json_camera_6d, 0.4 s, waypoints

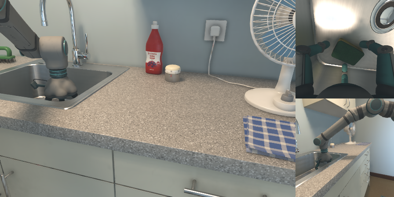R -327 85 898, -1 92 39, 60 -30 74, 104, tips 0 -62 179, 53 31 179, -53 31 179. Camera 1202, 1 -92 -39
{"arm": {"position": [-0.327, 0.085, 0.898], "rotation": [-0.800, -0.242, 0.549, 0.600, -0.302, 0.741], "gripper": 0.104, "thumb": [0.000, -0.062, 0.179], "index": [0.053, 0.031, 0.179], "middle": [-0.053, 0.031, 0.179]}}

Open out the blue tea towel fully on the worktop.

{"arm": {"position": [-0.326, -0.046, 0.837], "rotation": [-0.800, -0.241, 0.549, 0.600, -0.301, 0.741], "gripper": 0.104, "thumb": [0.000, -0.062, 0.179], "index": [0.054, 0.031, 0.178], "middle": [-0.054, 0.031, 0.179]}}
